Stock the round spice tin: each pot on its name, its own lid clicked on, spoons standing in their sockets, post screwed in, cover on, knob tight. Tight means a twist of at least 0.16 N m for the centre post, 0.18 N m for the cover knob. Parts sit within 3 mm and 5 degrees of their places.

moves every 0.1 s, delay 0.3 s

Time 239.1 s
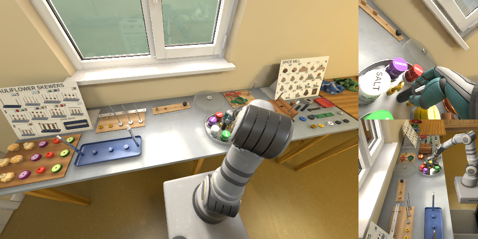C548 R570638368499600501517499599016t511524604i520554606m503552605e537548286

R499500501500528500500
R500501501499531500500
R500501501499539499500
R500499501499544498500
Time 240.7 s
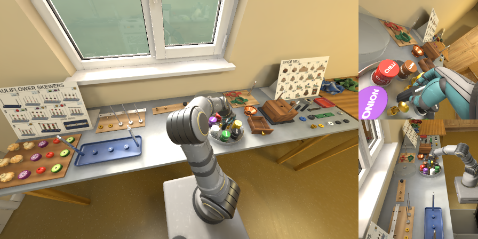C548 R570638368501600501598498518017t509523604i518553606m503552605e502561301

hold
hold
R500500500499512500500t514523492m500492497
R500500500499522500500
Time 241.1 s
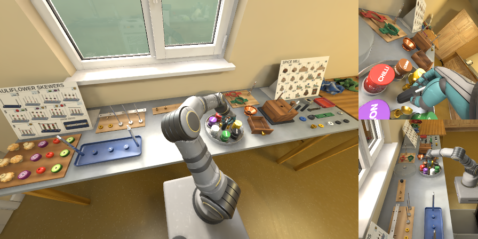C549 R569638367502600501600498505016t507523604i518553606m504553605e499564303

R500500500499521500500
Rt515524491
hold
hold
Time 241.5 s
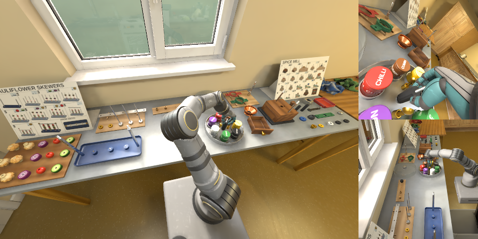C548 R570638368502600500599498488017t508523604i518552606m504553605e499568308

hold
Rt509512497i499491497m500496499
Rt499500500i500499500m500499500
R500500500500500500500t500499500i500501500m500501500
Rt500498500i500502500m500502500
R500500500500499500500t501498500i500502500m500502500
R500500500500498500500t501497500i500502500m500503500
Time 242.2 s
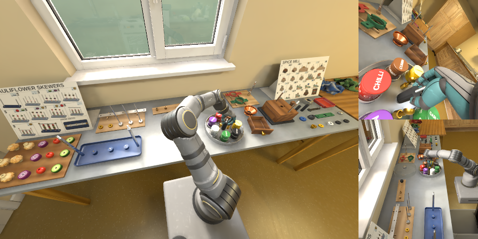C548 R570638368502600500599498485020t506522604i519554606m504554606e499569309

Rt503496500i499506499m500505499
R500499501500498500500t504498500i499505499
Rt504499501i499503500
Rm500501500
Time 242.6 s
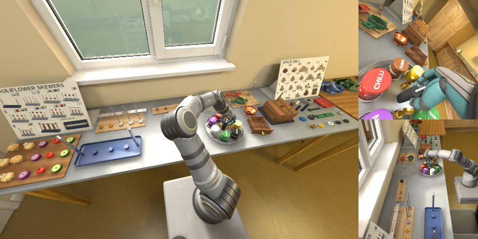C549 R569638367502600500599498487025t508519604i518557606m504557606e498568307

R501500500t502501500
hold
R501495500t501501500
R500485500
R500474501
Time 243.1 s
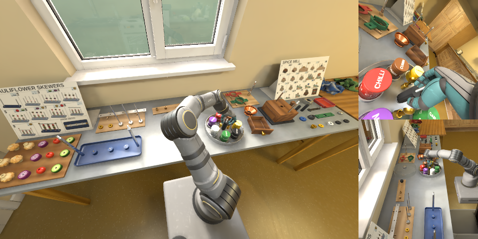C549 R569637367502600500599498488028t512519604i517560606m504560605e498567307

R500465501500499500500
R499465510500494500500
R495472525500486500500
R491483542500477501500
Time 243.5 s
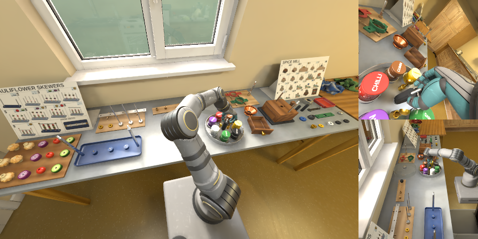C549 R569630367502600500599498488028t512519604i517560606m504560605e499565305

R489493555500469501500
R488499560500463501500
R487503561500460500500
R487506560500459500500
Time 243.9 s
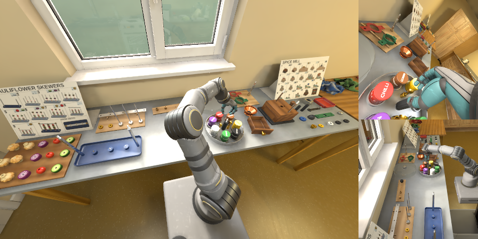C548 R567624380501600500599499510028t512519605i517560606m504560605e504564307

R488508559501458500500
R488509559501458501500
R488509560501458501500
R487511561501460501500
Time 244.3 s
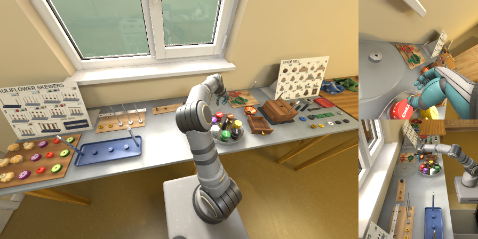C549 R562625399501600499584499555028t512519605i517560606m504560605e511564312

R487512562501462501500
R489514554501469501500
R493515539501478501500
R496515523501487501500
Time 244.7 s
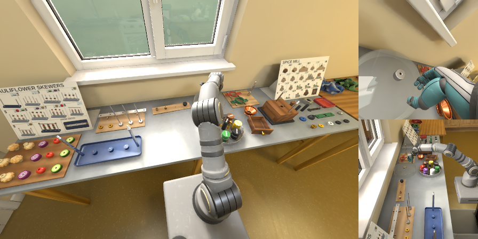C549 R557629422501600499545500589028t512519605i517560606m504560605e524571321

R498512511
R500509505
R500505502
hold
